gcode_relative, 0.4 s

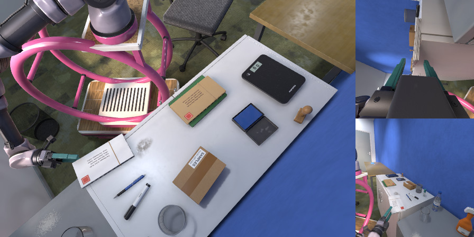R 78 -582 8, 100 -2 0, 0 0 -100, 50. Camera 543 -744 746, -10 41 -91, 100 4 -9

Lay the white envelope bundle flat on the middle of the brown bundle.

G91 G1 X20.4 Y-0.5 Z-0.3 A0.2 B0.0 C0.0 S45.0
